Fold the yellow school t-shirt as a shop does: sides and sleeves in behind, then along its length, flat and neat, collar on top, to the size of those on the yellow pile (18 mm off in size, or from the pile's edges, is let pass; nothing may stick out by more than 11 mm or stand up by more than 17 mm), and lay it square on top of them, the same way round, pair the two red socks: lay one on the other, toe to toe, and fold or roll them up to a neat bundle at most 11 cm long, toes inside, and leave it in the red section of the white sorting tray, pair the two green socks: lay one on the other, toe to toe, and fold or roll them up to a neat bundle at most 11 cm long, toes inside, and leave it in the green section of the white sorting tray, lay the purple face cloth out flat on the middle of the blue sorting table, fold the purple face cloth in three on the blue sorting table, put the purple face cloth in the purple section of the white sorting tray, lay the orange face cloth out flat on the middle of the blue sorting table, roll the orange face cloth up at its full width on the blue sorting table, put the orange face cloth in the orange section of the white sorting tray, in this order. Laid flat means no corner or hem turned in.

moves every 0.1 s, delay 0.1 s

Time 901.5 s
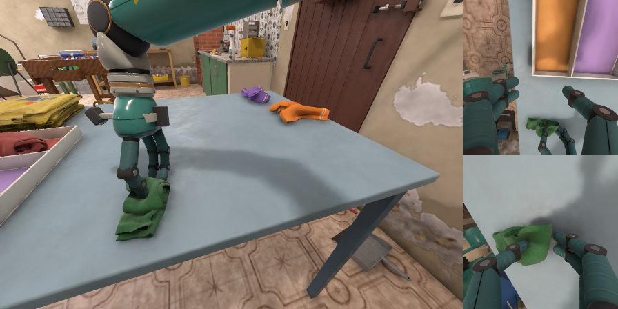C534 R463552306499597475502525597039t500471645i512527646m488528646e532476301 L413528277500600500471500596069t500544645i512457647m488457647e381431222 E483534

Rt500503500i500498500m500498500
R500501499498500500500
R500502498497500500500t500506499i500495499m500495499
R500502497497500500500t500508498i500494499m500494499
R500501497497500500500t500508498i500493499m500494499
R500500498497500500500t500507498m500495499
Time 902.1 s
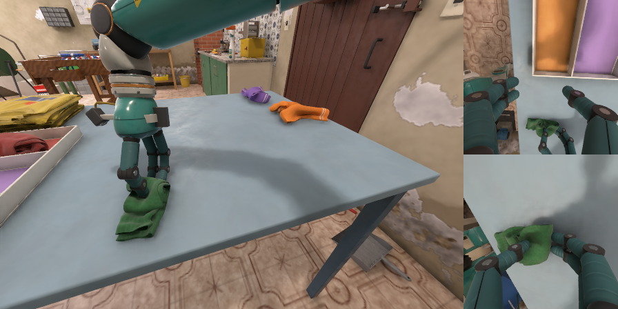C534 R463552305499596472502528596030t500476645i512523646m488523646e532477300 L413528277500600500471501596069t500544645i512457647m488457647e381431222 E483534

R500501498497500500500t500506499i500495499m500495499
R500502498496500500500t500505499i500496499
R500502498496500500500m500496500
R500501499497500500500t500504500i500497500
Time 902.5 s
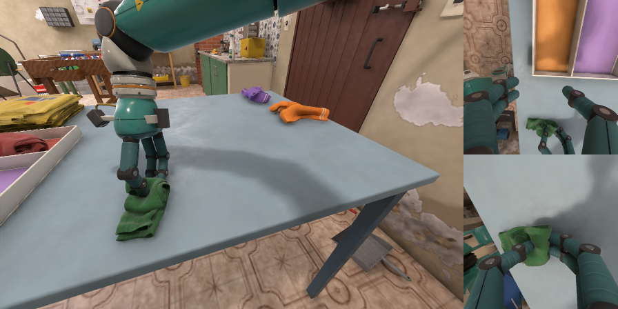C534 R463553304499594466502534594018t500482643i512517645m488518645e531479300 L413528277500600500471500596069t500544645i512457647m488457647e381431222 E483534

R500501498497500500500i500497500m500497500
R500501497497500500500t500504500i500497500m500497500
R500501497497500500500t500504499i500496499m500497499
R500502497t500504499m500497500
